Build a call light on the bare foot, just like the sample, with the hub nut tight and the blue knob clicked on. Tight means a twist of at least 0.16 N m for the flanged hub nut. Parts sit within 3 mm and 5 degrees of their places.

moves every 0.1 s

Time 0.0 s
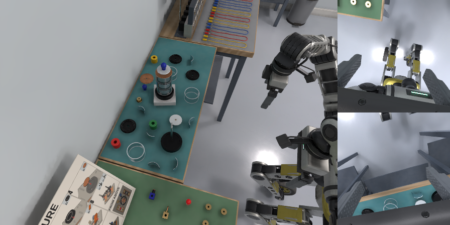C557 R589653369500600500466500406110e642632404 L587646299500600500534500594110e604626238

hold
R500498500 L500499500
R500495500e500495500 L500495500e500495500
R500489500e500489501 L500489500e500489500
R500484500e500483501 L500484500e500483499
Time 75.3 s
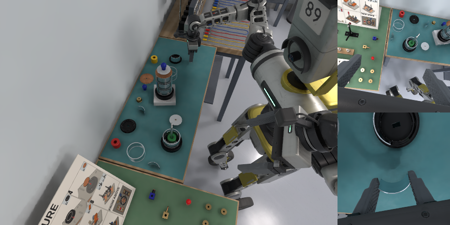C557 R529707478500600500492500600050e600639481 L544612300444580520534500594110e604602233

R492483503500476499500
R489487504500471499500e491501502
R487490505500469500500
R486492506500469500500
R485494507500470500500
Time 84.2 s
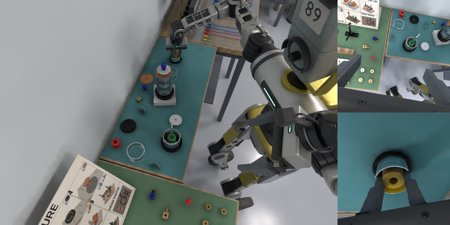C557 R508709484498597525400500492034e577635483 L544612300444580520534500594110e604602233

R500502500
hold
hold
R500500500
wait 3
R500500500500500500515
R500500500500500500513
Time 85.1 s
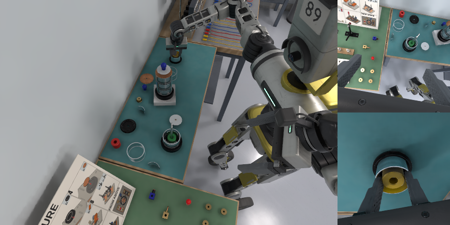C557 R508709484498597525400500492049e577635483 L544612300444580520534500594110e604602233

hold
hold
hold
hold
hold
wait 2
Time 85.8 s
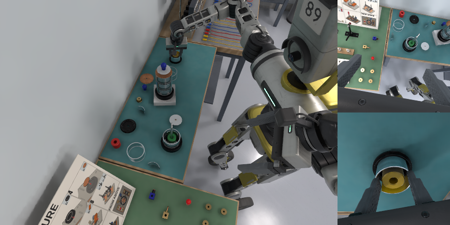C557 R508709484498597525400500492047e577635483 L544612300444580520534500594110e604602233

R500489499
R499479497498499500500
R496478486492497499500
R493482474485494498523
R490488466478490497500
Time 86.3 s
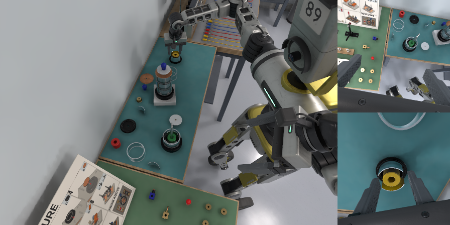C557 R506699476499600509401500486065e577635483 L544612300444580520534500594110e604602233

R491493461473488495540
R492497459470488494522
R492499458470488493500
R493500459472488492500
R493502462476489492500
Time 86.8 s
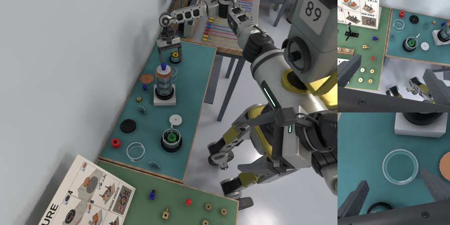C557 R502698454516590459407500463092e565634481 L544612300444580520534500594110e604602233

R495508474485494494500
R497513487494498497500
R499510495
hold
hold
hold
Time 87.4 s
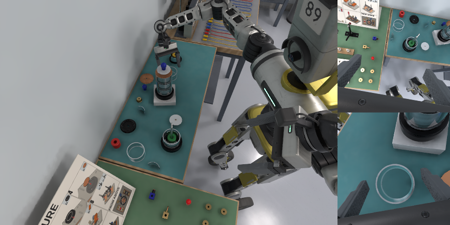C557 R501702448522585452409500460092e558634479 L544612300444580520534500594110e604602233

R501507500
R502515500
R501518500
R500515500
R500509500
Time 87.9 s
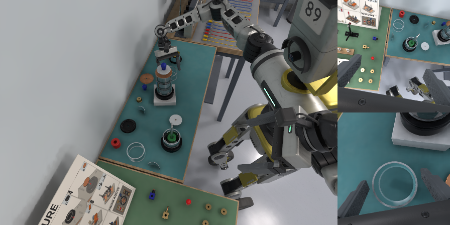C557 R501709448522585452409500460092e556635478 L544612300444580520534500594110e604602233

hold
hold
R501500500500500500471
hold
R500500500
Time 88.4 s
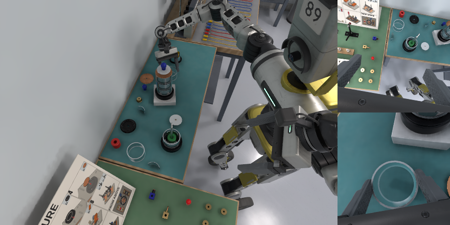C557 R501710448521585452408500460074e556635478 L544612300444580520534500594110e604602233

hold
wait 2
R500491501
R501481503
R503472511
R505469521
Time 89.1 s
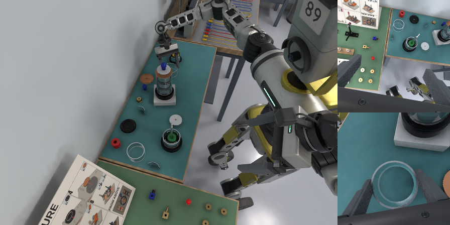C557 R502702450521585452408500460074e559635479 L544612300444580520534500594110e604602233

R508472532
R509478539
R510486543
R511493544
R510501540
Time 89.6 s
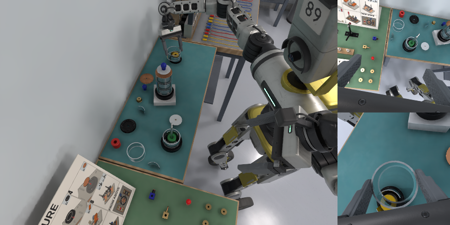C557 R506692469521585451408500460074e564634481 L544612300444580520534500594110e604602233

R509509534
R505515521
R501515508
R500509501
R500503500
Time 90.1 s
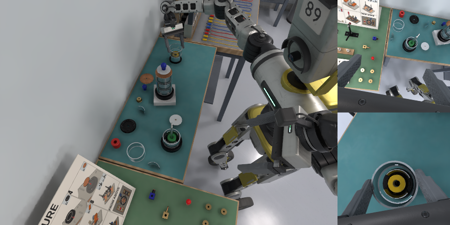C557 R509697481522585451409500460074e561634480 L544612300444580520534500594110e604602233

hold
hold
R500508500
R500515500
R500519500
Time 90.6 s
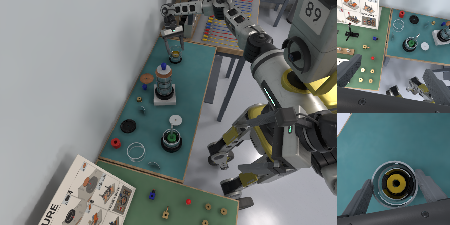C557 R509701481522585452409500460074e560635480 L544612300444580520534500594110e604602233

R500519500
R500515500
R500511500
hold
hold
hold
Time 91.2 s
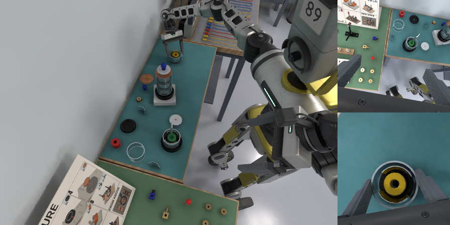C557 R509708481521585451408500460074e558636479 L544612300444580520534500594110e604602233

R500501500500500500514
hold
hold
hold
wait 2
R500505500498500499503
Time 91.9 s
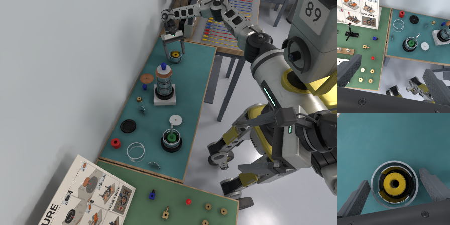C557 R509708481521585452409500460088e558636479 L544612300444580520534500594110e604602233

R499510501495500498504
R499513501495500498500
R499514500497500499500
R500509500
hold
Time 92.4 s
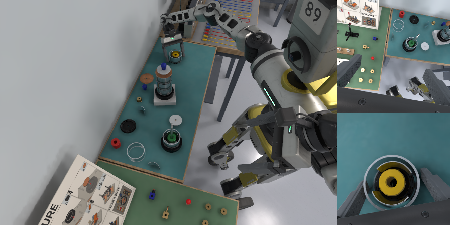C557 R508714481524581446409500460092e551640476 L544612300444580520534500594110e604602233

hold
R500500500500500500472
hold
hold
hold
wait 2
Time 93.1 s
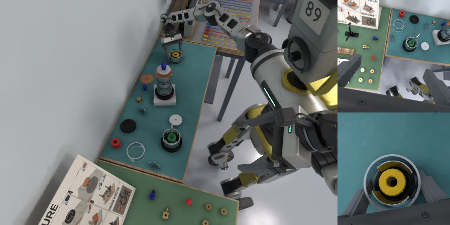C557 R509714481524581446409500460075e551640476 L544612300444580520534500594110e604602233

R499493500
R499485499
R501477497
R502471492
R503467484500501500500
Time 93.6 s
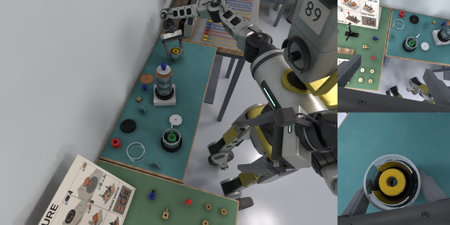C557 R509707480524581447408500460075e556636478 L544612300444581520534500594110e604602233

R504466475499502500500
R505468469499503500500
R505471466499504500500
R506475464499505499500
R508478462499505499500
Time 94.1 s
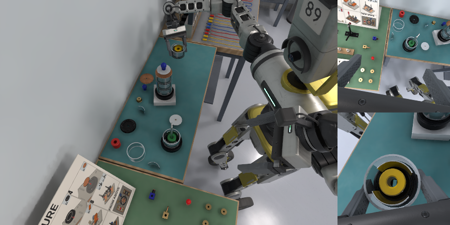C557 R512689463520581445406500466075e571633482 L544612300444581520534500594110e604602233

R509481460499504500500e520502502
R509482459499504500500e517503500
R509484459499504500500e513502500
R508485459500505500500e510502499
R508487458500505500500
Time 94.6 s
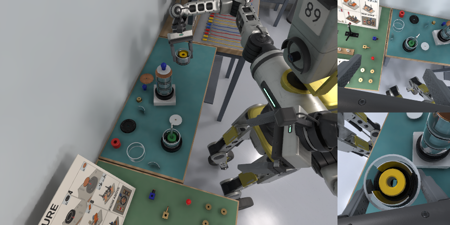C557 R517680441515582444404500474075e580634483 L544612300444581520534500594110e604602233

R508488457499504500500
R507488457499504499500
R505488457499504499500
R504488456499504500500
R504488456499504500500
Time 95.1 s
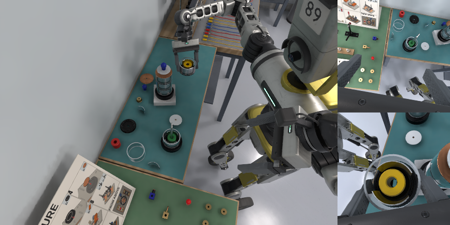C557 R520674420512581443402500480075e578634483 L544612300444581520534500594110e604602233

R503489456500505500500
R502491456500505500500
R500492455499504500500
R499493456499504500500
R496493456499504500500
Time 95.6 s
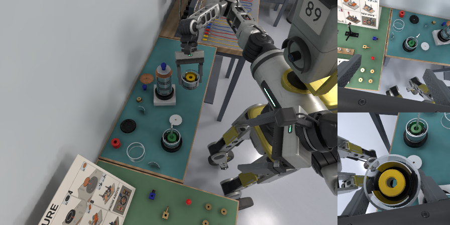C557 R522668394506581442401500489075e564632481 L544612300444581520534500594110e604602233

R493494456500503500500
R490495457500502500500e455493481
R488496460499502500500e459492479
R487497466e465493479
R486498472
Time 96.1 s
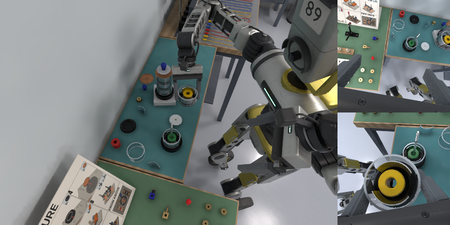C557 R517666371505581442400501493075e541629470 L544612300444581520534500594110e604602232

R487499479
R491502486
R495502493
hold
hold
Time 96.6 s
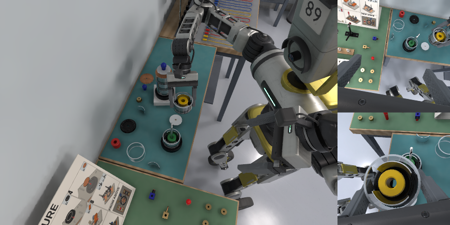C557 R513666364504581441400500493075e534628465 L544612300444580520534500594110e604602233

hold
R496500494
R490501486
R485501476
R481501470
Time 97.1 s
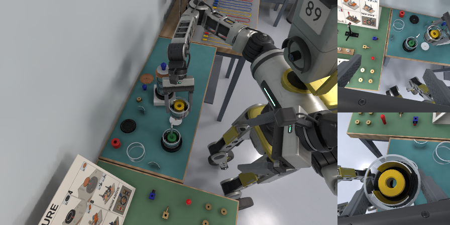C557 R508667357505581442400501493075e528628459 L544612300444581520534500594110e604602233

R482501470
R485502475
R491504484500500501500
R496507493
R498508498
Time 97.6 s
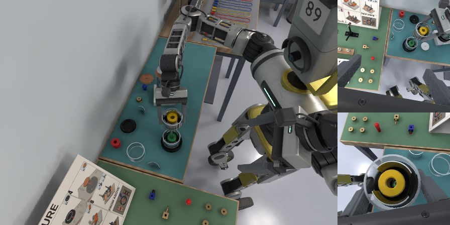C557 R502670347504581442400500493075e520628449 L544612300444580520534500594110e604602233

R499507500
hold
hold
hold
R500508501
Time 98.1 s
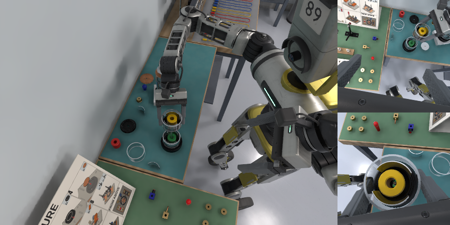C557 R502671347504581442400500493075e520629449 L544612300444580520534500594110e604602233

R500516501e501503502
R500518501
R500515500
R501512500
R501509500
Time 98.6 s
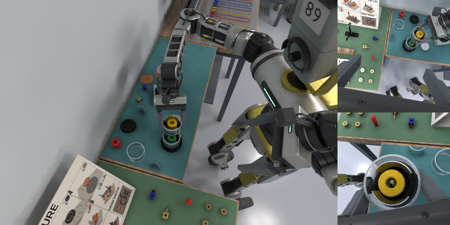C557 R502679347504581441400500493075e520632449 L544612300444580520534500594110e604602233

R500506501
hold
hold
R500508500
R500517500
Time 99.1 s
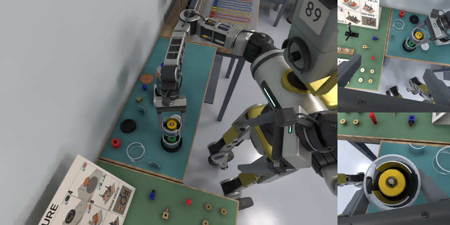C557 R502683347504581442400500493075e520633449 L544612300444580520534500594110e604602233

R500524500
R500527499
R500527499
R500524500
R500517500
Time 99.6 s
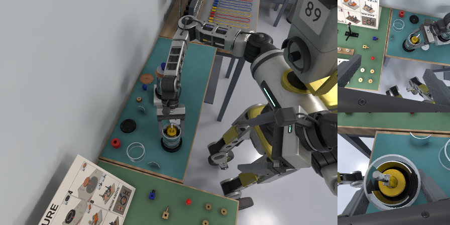C557 R502696347504581442400500493075e520639448 L544612300444581520534500594110e604602233

R500511500
R500505500
hold
hold
R500501500500500500517
hold
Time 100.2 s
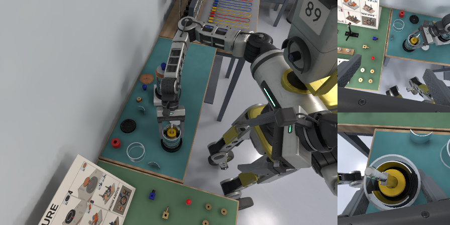C557 R502699347504581442400500493086e520641447 L544612300444580520534500594110e604602233

hold
hold
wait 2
Re498491498
Re497483498
Re496479496
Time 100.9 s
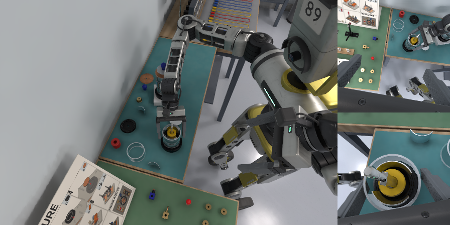C557 R502699347504581442400500493092e519637447 L544612300444580520534500594110e604602233

Re496479495 Le500500500
Re497480494
Re497479493
Re498483495
hold
